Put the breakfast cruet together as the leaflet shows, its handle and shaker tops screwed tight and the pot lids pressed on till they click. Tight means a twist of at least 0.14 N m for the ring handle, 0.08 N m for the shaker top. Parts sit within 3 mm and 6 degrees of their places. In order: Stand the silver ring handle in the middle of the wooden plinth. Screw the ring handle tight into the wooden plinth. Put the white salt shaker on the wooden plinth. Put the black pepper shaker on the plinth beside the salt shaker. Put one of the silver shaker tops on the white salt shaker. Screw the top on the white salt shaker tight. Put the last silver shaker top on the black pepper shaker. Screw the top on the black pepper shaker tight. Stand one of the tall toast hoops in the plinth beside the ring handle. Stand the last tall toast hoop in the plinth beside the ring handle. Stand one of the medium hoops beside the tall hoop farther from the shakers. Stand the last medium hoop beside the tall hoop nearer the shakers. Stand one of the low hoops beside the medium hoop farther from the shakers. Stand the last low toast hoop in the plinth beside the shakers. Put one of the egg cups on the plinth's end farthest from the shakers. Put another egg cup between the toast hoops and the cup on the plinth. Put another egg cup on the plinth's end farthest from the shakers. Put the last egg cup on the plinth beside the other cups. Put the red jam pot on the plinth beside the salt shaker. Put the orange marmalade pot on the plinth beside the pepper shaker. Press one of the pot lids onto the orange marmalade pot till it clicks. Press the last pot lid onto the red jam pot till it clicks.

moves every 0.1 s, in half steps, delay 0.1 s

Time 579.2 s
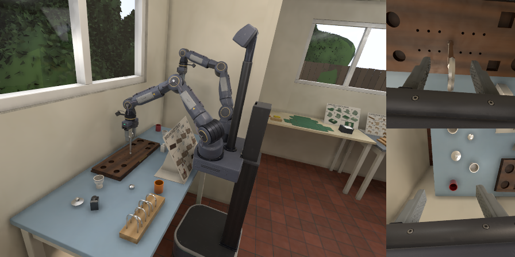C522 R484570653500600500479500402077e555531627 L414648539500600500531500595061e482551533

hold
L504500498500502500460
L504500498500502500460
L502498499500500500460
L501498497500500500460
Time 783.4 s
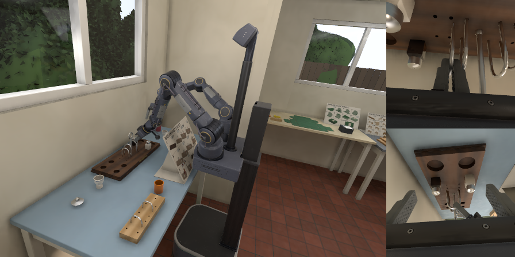C522 R437639610483582445595500470107e521565640 L418658550441578519469501405005e476544508

L504498500
L506498504
L509496505
L508498503
L505498502
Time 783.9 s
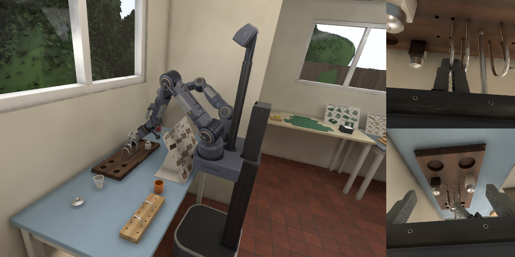C522 R437639610483582445595500470107e521565640 L419658551441579519469501405005e476543508

L505500502
L503500501
L502502499
L501502497
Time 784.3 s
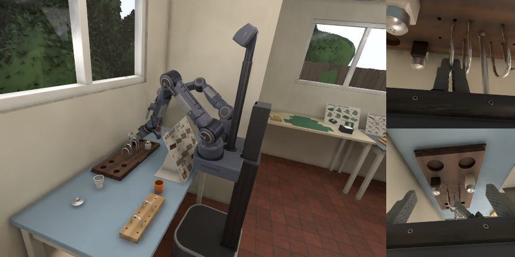C522 R437639610483582445595500470107e521565640 L419658552441579519469501405005e476543509

L504504498
L502506499
L502508499
L502510499
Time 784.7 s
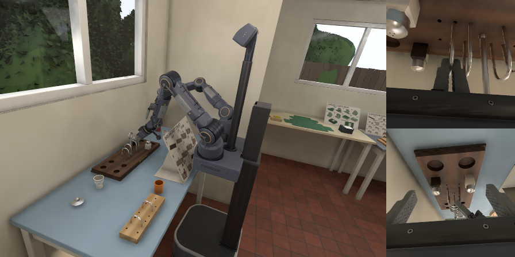C522 R437639610483582445595500470107e521565640 L420659552441578519469501405005e475544509

L502510499
L502508499
L502504499
L502502499
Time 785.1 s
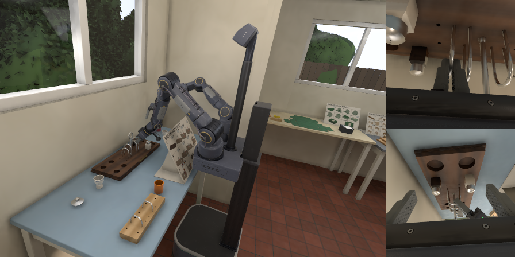C522 R437639610483582445595500470107e521565640 L419662552441579519469500405005e474546509

L500502500
L500502500
L502502499
L502504499
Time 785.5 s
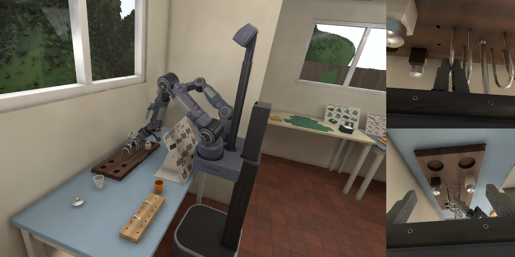C522 R437639610483582445595500470107e521565640 L419663552441579519469500405005e473547509

L500504500
L500504500
L502504499
hold
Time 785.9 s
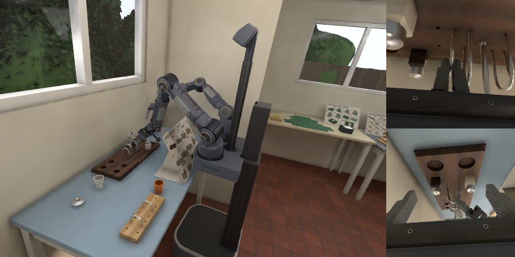C522 R437639610483582445595500470107e521565640 L419663552441579519469500405005e472548509

L502498499
L502496499
hold
hold
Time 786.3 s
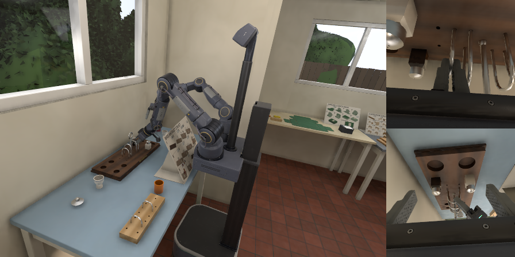C522 R437639610483582445595500470107e521566640 L419663552441579519469500405005e473547509

hold
hold
L502496499500500500515
L502496499500500500506
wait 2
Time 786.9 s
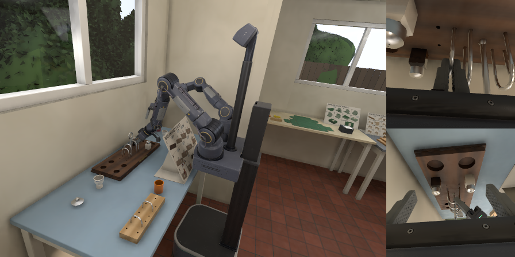C522 R437639610483582445595500470107e521565640 L419663552441579519469500405005e473547509

hold
hold
L501498497
L507490497
L513482495
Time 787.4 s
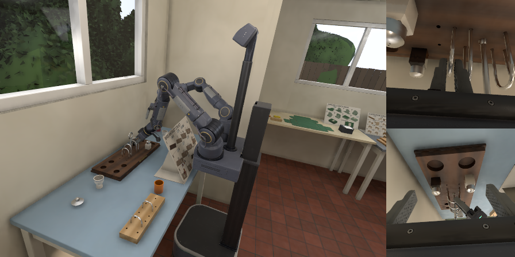C522 R437639610483582445595500470107e521565640 L419663552441579519469500405011e473547509

L521474493
L527470491
L519478494
hold
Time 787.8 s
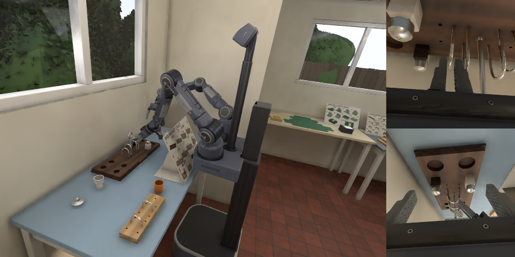C522 R437639610483582445595500470107e521565640 L424657551441579519469500405011e477542508

hold
L501500497
L503496497500498500504
L513484495
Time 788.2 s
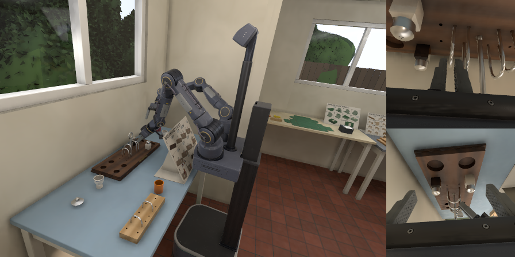C522 R437639610483582445595500470107e521565640 L424657551441579519469500405011e478541508

L522470486500500500503
L517464463500500500500
L506464435
L491468415
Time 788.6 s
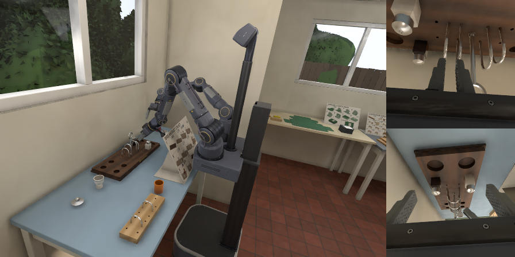C522 R437639610483582445595500470107e521565640 L427651545441579519470500405014e482537504

L480472404
L478476405500500500505
L479478403500500500504
L477478403
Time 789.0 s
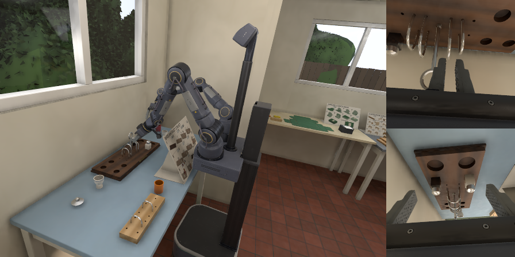C522 R437639610483582445595500470107e521566640 L423645525441579519470500405014e487532489

L477478408
L481478408
L488478408
L492480404
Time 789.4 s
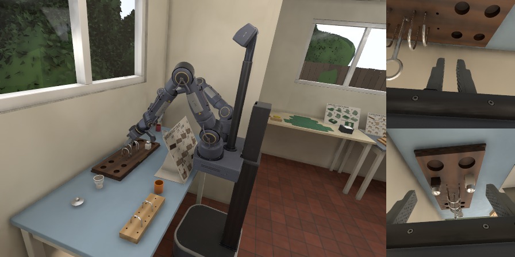C522 R437639610483582445595500470107e521566640 L418640504441579519470500405018e493530475

L495484398
L498488397
L503490402
L506492400
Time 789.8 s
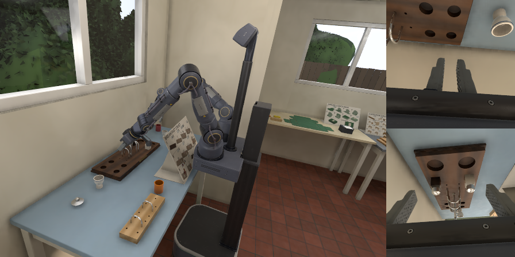C522 R437639610483582445595500470107e521566640 L417637483441579519470501405018e500530461

L512494398
L524496401e533504465
L541498405
L553504413
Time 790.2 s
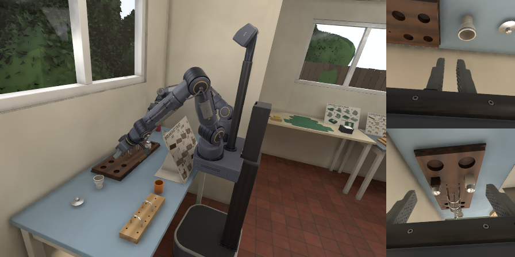C522 R437639610483582445595500470107e521566640 L420636461441579519470501405018e507532451

L560510415
L563514418
L565514421
L566516423
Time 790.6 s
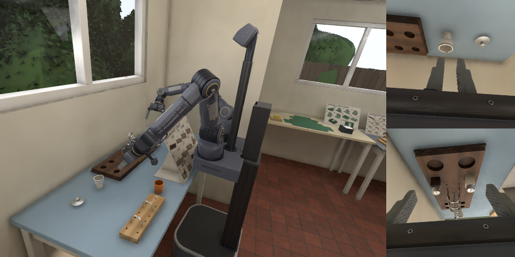C522 R437639610483582445595500470107e521566640 L433638443441579519470501405018e516532445

L566516425
L564514424
L563512418
L561512418
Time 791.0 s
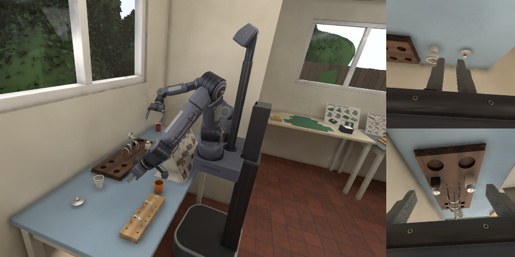C522 R437639610483582445595500470107e521566640 L447642426441579519470500405018e522534441

L563514422
L564516424
L564518424
L562526425e510530466
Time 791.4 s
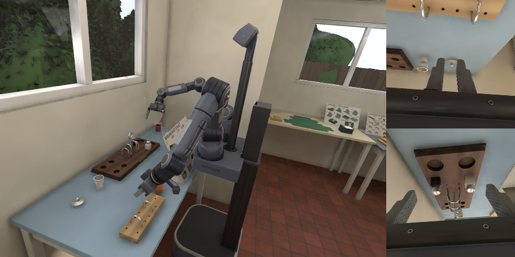C522 R437639610483582445595500470107e521566640 L460645408441579519470501405018e526537436

L554538432
L526550459
L503558486
L492548501
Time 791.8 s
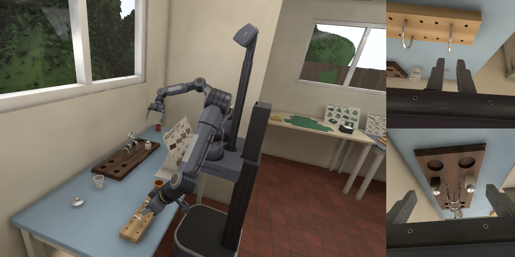C522 R437639610483582445595500470107e521566640 L468655396441579519470501405018e528546427

L493532505
L498516505
L502504504
hold
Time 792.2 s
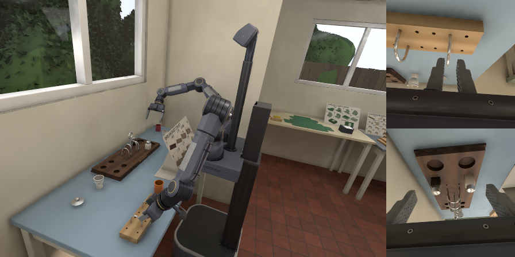C522 R437639610483582445595500470107e521566640 L467661397441579519470501405018e528551423

L503498501
hold
hold
hold
L503498503
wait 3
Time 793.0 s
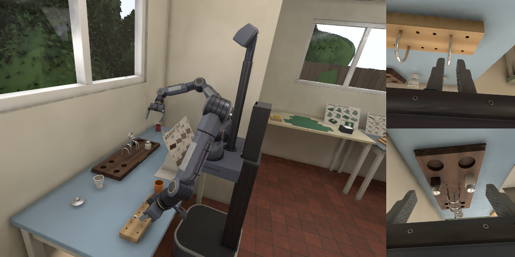C522 R437639610483582445595500470107e521566640 L467661397441579519470500405018e528551423

L497502503
L492508506
L488516507
L486520508
L486520508
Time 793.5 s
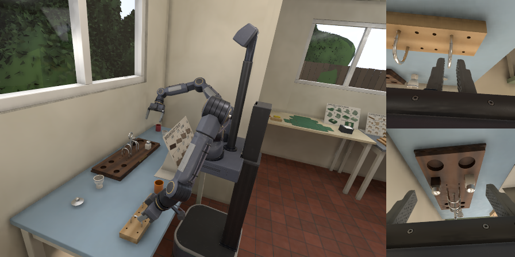C522 R437639610483582445595500470107e521566640 L465664398441579519470501405018e527553422

L486520508
L490514506
L493508505
hold
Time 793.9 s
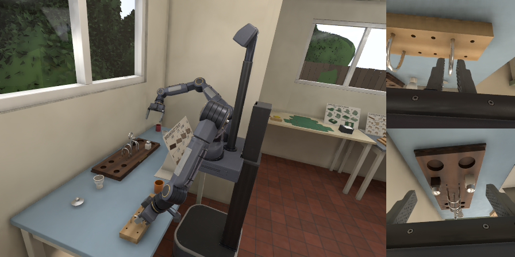C522 R437639610483582445595500470107e521566640 L461668400441579519470501405018e525556420

hold
L503498501500500500482
hold
hold
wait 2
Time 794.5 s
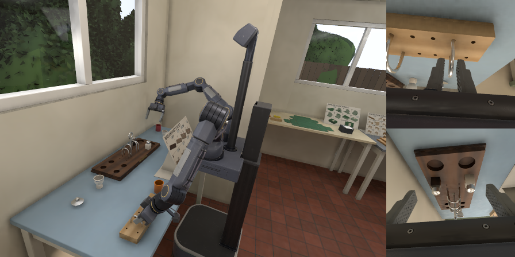C522 R437639610483582445595500470107e521566640 L461669400441579519470501405018e525557420

hold
hold
hold
L502494499
L502488499
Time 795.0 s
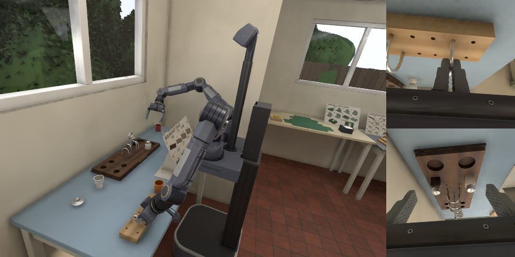C522 R437639610483582445595500470107e521566640 L461669400441579519470501405005e525557420

L503484501
L503480501
L504472500
L504464498
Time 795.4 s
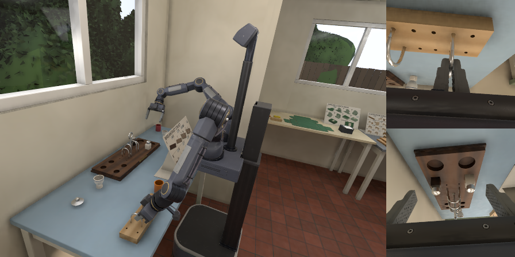C522 R437639610483582445595500470107e521566640 L461665400441579519470501405005e525555421

L504458498
L500452500
L499434503
L496416506498500501500
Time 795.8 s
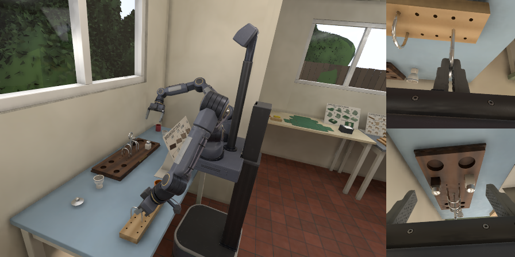C522 R437639610483582445595500470107e521566640 L461656400441579519470501405005e525548426

L488410518
L476418536
L459450558
L449482575
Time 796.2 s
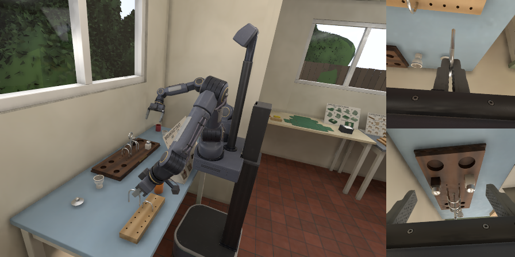C522 R437639610483582445595500470107e521566640 L457638405441579518470499404005e524537437

L443494582
L447496581
L443498587
L441498587
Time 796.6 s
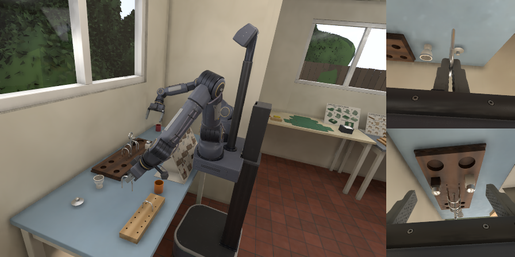C522 R437639610483582445595500470107e521566640 L444637423441579518470500405005e521533443

L440496585
L442494585
L446496583
L443498586
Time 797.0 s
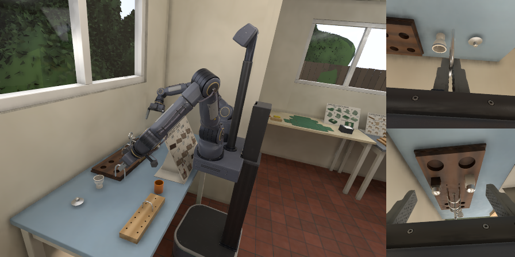C522 R437639610483582445595500470107e521566640 L430637442441579518470500405005e516532446

L444504590
L449508591
L464514595
L479516600
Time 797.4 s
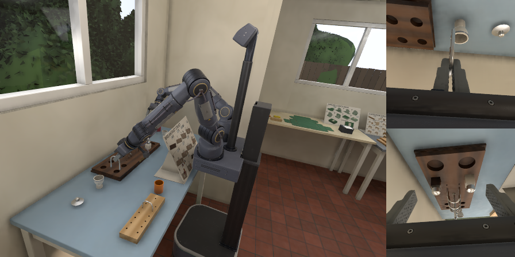C522 R437639610483582446595500470107e521566640 L418639461441579518470500405005e507534449

L493518603
L503520602
L509524600
L508524598
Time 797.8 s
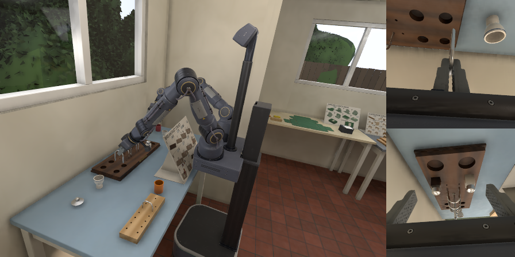C522 R437639610483582445595500470107e521566640 L416644484441579518470500405005e497534455

L508522596
L506524599e449520539
L496532599
L483542589
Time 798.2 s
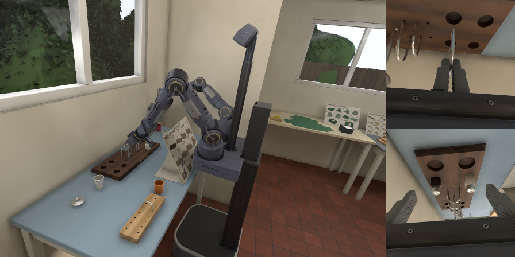C522 R437639610483582445595500470107e521565640 L417649506441579518470500405005e487537464

L472546568
L466544544
L471536525
L482526510
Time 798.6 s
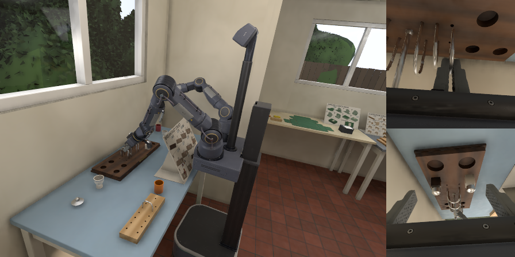C522 R437639610483582445595500470107e521565640 L411660519441579518470500405005e473547473

L492512501
hold
hold
hold
hold
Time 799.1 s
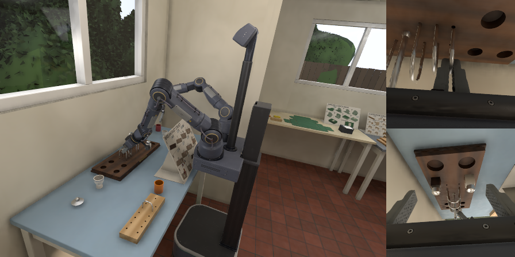C522 R437639610483582445595500470107e521565640 L409662520441579518470500405005e470551474

hold
L504498498
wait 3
L500498500
hold
hold
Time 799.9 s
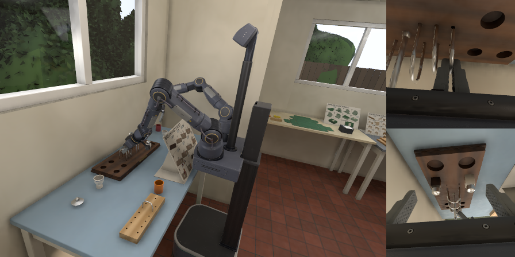C522 R437639610483582445595500470107e521565640 L409662519441579518470500405005e470551474

L502500499
L503502497
L503504497
L502504499
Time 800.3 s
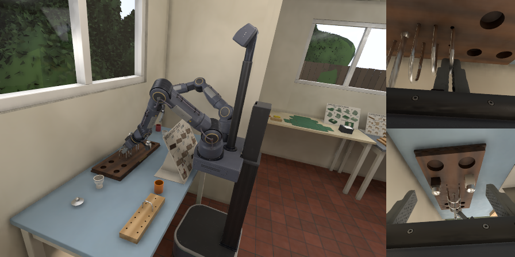C522 R437639610483582445595500470107e521565640 L409663519441579518470500405005e470551474

L503506501
L503508501
L504510500
L504496498
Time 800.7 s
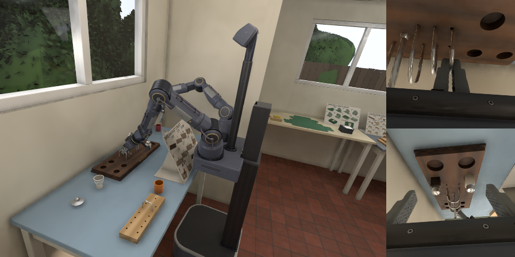C522 R437639610483582445595500470107e521565640 L408663519441578518470499405005e469552473

hold
hold
hold
hold
hold
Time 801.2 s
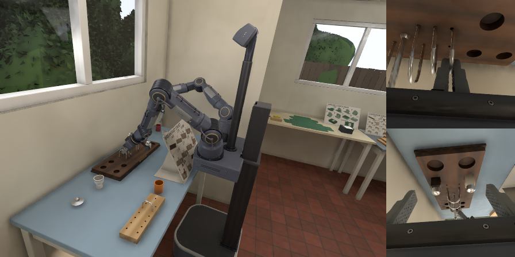C522 R437639610483582445595500470107e521565640 L409663519441579518470500405005e469551474

L503494501
L501494502
L501496502
L501498502
L503498501
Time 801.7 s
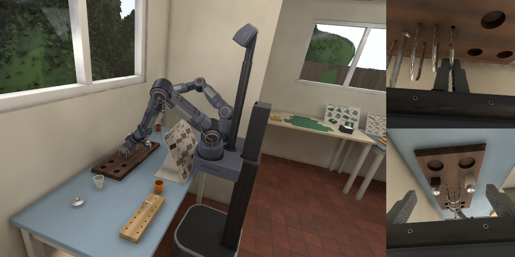C522 R437639610483582445595500470107e521565640 L408662520441579518470500405005e470551474

L503498501
hold
L500502500
L500504500
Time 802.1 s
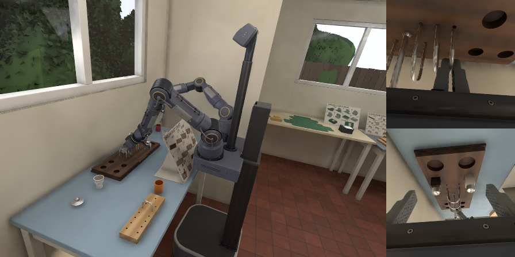C522 R437639610483582445595500470107e521565640 L408662520441579518470500405005e470551475

L502506499
L504506498
L502508499
L502508499
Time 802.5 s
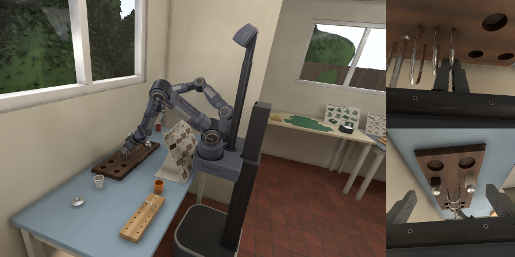C522 R437639610483582445595500470107e521565640 L408664520441579518470500405005e469552474

L500496500
L502488499
hold
hold
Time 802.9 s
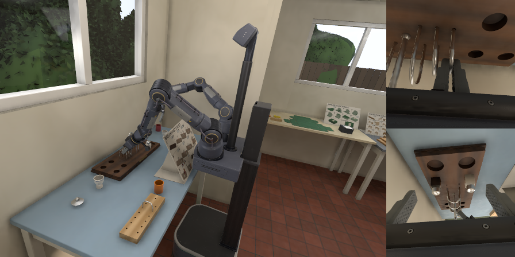C522 R437639610483582445595500470107e521565640 L408664520441579518470500405005e469552475

hold
hold
L502496499
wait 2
L503500501
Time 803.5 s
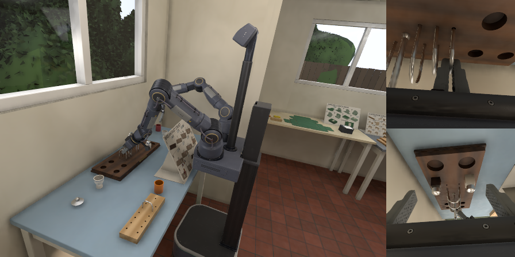C522 R437639610483582445595500470107e521565640 L408663520441579518470500405005e469551474

L503504501
L503506501
L503506501
L503506501
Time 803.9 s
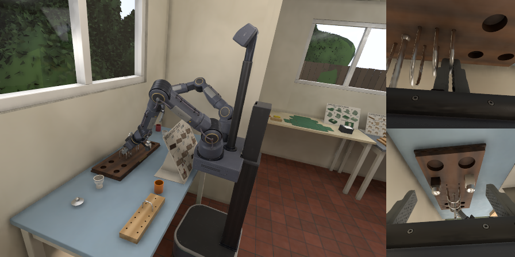C522 R437639610483582445595500470107e521565640 L409665520441579518470499405005e468552474

L503504501
L503504501
L502506499
L502506499
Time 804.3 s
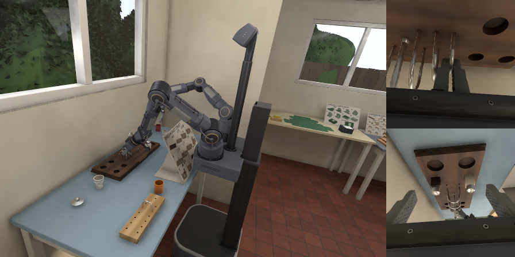C522 R437639610483582445595500470107e521565640 L408666520441579518470499405005e468553474

L503504501
L503502501
L502502499
L502504499
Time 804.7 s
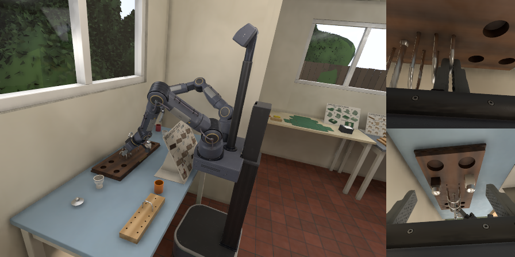C522 R437639610483582445595500470107e521565640 L409667520441579518470499405005e467555474

hold
L502506499
L503508501
L502498499500500500500
